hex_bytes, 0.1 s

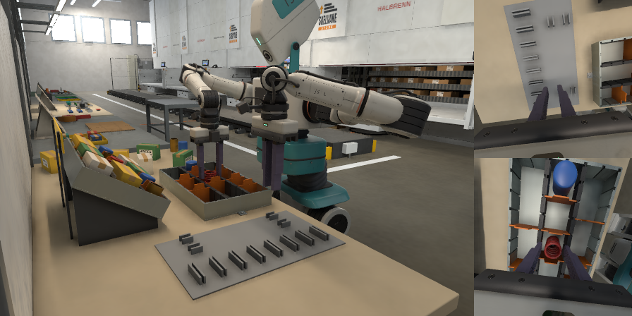R -92 347 1113, 0 100 0, 85 0 52, 57. L 90 272 794, 0 100 0, -52 0 85, 24. Base. Camera 1259, 0 25 97, 100 -1 0

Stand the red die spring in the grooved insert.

7FF8017FA8008008008D8800800800800800800CFF800800800
